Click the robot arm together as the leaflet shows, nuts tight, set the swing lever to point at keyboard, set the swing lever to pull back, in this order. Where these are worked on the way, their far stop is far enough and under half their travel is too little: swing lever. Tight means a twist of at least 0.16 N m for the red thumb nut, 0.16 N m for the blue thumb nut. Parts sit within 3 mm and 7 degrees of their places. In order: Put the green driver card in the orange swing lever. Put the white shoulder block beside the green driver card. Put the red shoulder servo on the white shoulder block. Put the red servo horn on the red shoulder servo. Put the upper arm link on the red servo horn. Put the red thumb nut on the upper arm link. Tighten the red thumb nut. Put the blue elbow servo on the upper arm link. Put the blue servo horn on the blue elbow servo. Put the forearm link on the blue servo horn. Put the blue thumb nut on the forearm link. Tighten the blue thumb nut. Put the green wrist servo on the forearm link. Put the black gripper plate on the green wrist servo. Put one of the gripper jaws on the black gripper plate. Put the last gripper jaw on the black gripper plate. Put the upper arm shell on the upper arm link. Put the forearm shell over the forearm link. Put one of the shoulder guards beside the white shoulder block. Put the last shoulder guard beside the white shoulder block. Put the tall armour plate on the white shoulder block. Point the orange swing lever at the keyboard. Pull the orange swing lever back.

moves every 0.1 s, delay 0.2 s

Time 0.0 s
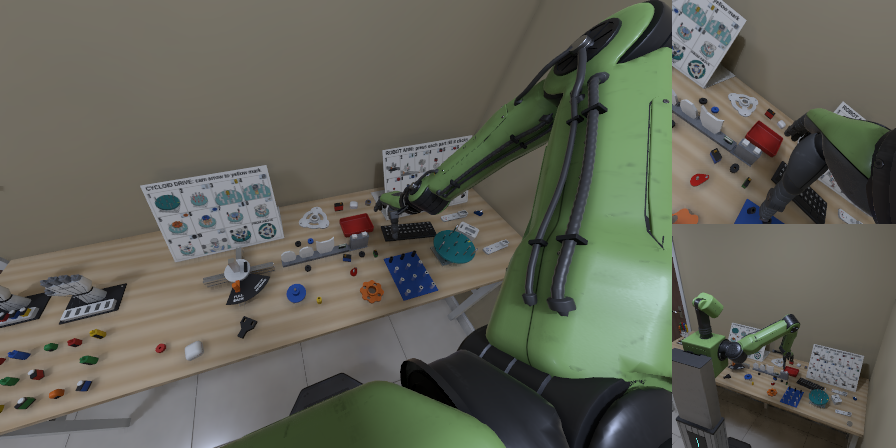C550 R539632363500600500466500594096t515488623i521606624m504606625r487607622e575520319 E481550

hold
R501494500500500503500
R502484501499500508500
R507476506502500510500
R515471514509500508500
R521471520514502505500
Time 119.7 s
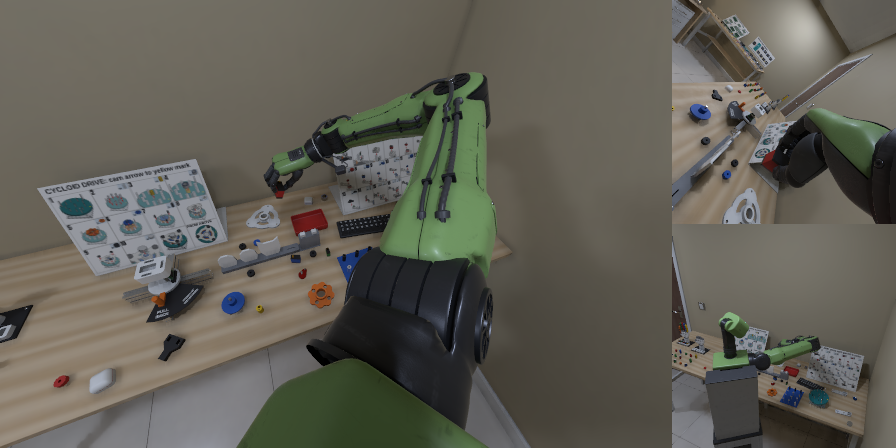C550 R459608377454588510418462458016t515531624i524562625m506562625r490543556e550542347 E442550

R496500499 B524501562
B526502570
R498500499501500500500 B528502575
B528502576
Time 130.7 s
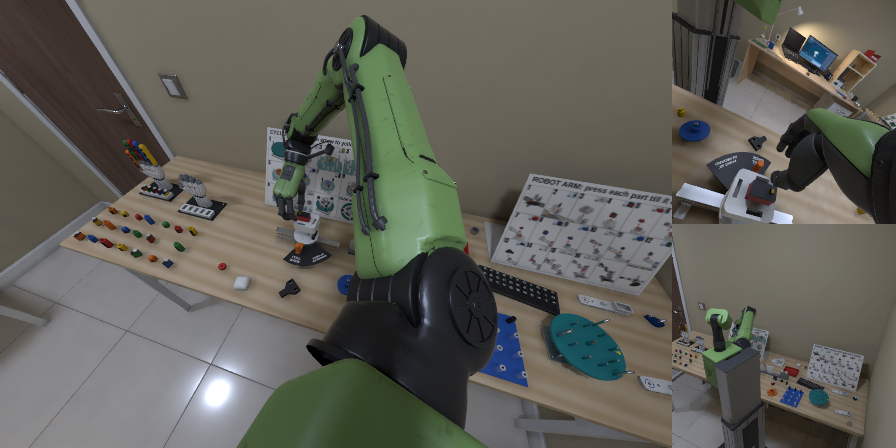C550 R470619359506599490452494412029t515524625i524568625m506569626r490540566e512525349 E442550

R491498478498515489500
R491500476498515489500
R491505476500515491500
R491514475503515495500
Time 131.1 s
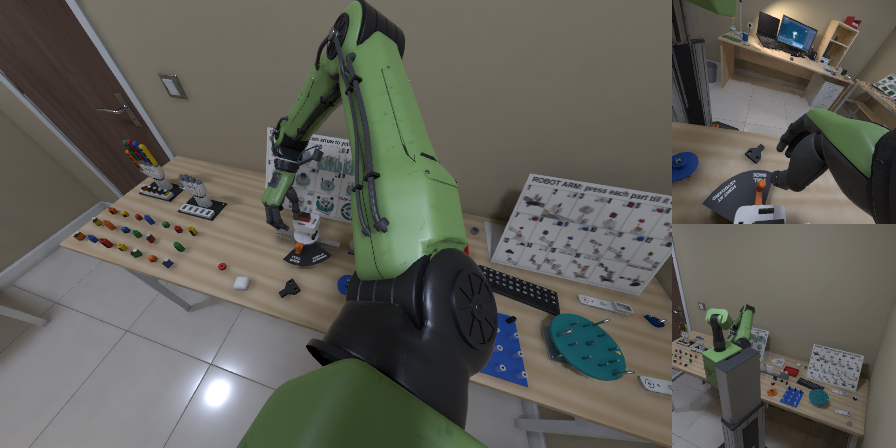C550 R467618349520597483434501425029t515524625i524568625m506569626r490540566e510521348 E442550

R493522475505515499500
R495526477507513502500
R497525479509512503500
R498523480510511504500
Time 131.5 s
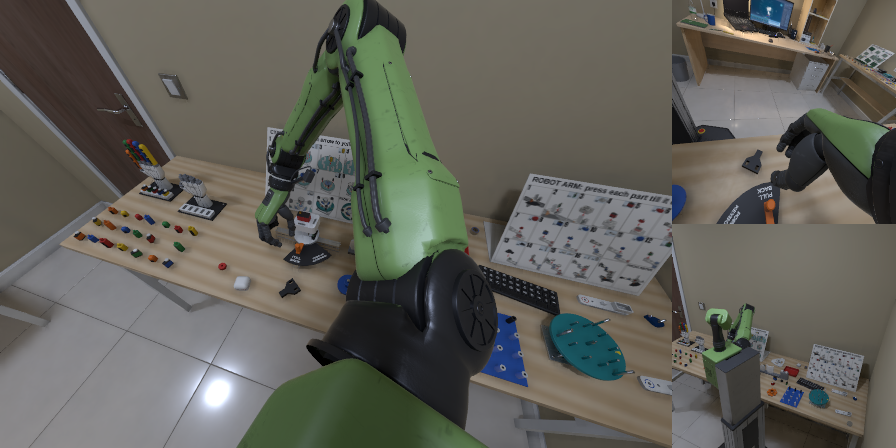C550 R464626339521597485420508441029t515524625i524568625m506569626r490540566e511520348 E442550

R499519479510511504500
R501515480510511504500
R502511480510511504500
R504507481510511504500
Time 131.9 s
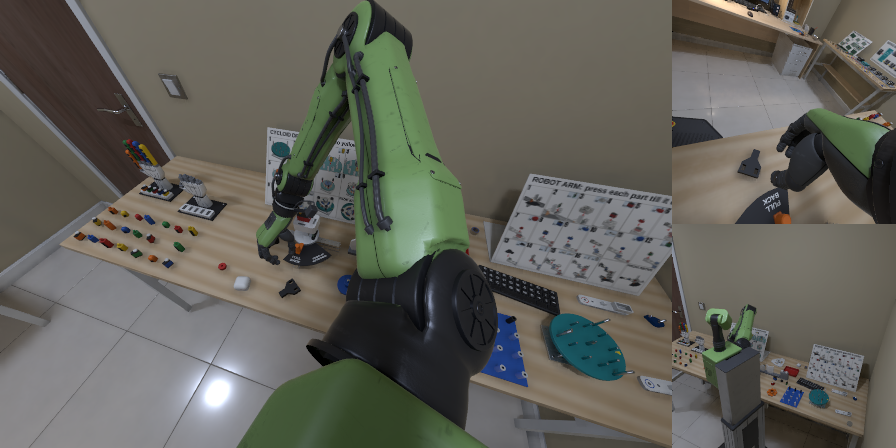C550 R464635331514599497411511456029t515524625i524568625m506569626r490540566e514522349 E442550

R505504481509511504500
R507499482509511504500
R509496483510511503500
R511493484510512503500
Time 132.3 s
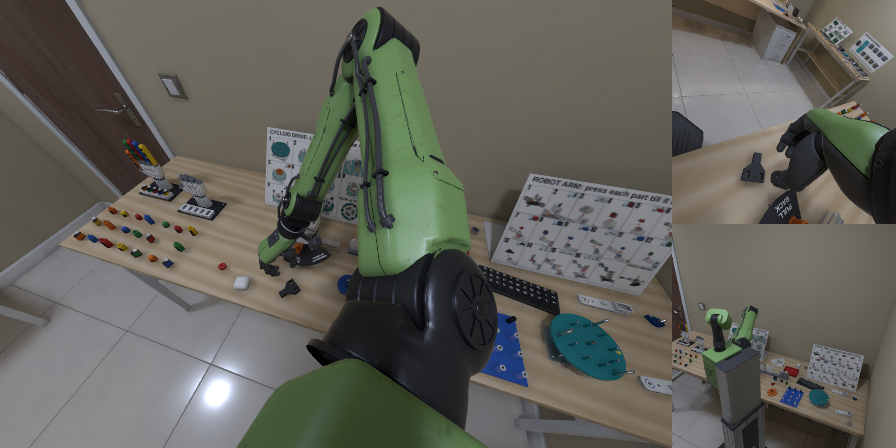C550 R466637324509599508405511472029t515524625i524568625m506569626r490540566e518525349 E442550

R510492487508510502500
hold
R501498499
hold
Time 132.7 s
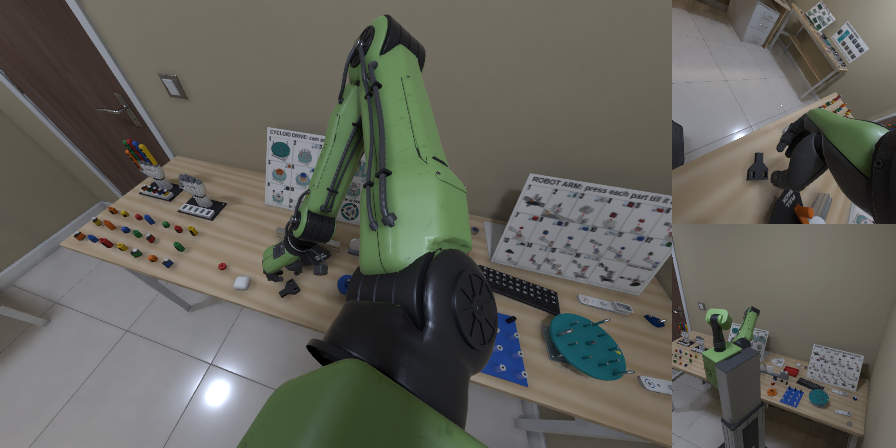C550 R469634319508598517402510486029t515524625i524568625m506569626r490540566e519526350 E442550

hold
R500498500
R500492500e503493500
R500484500e503486501
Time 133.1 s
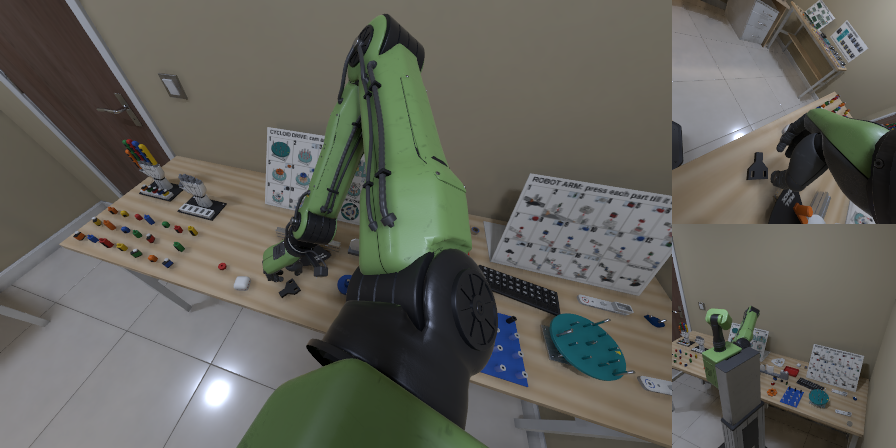C550 R469634319508598517402511486029t515524625i524568625m506569626r490540566e519526350 E442550

R500480500e503481500
R501481500e502482500
R501488500
hold
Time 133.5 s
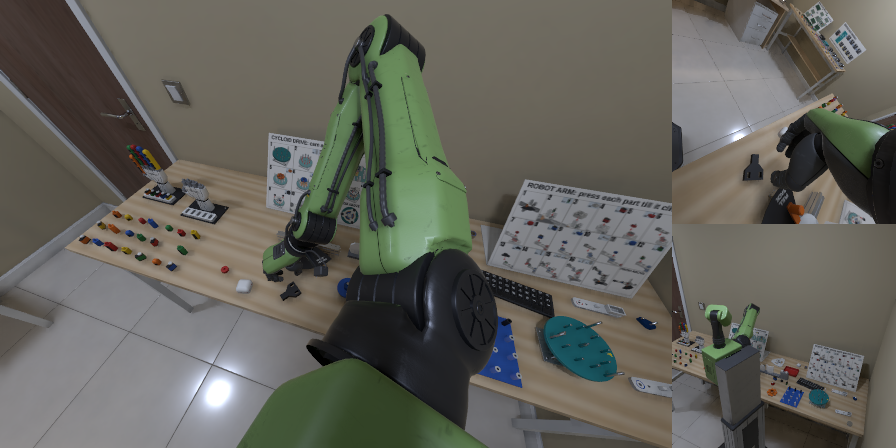C550 R469634319508598517402510486029t515524625i524568625m506569626r490540566e519526350 E442550

R499500500
hold
hold
hold
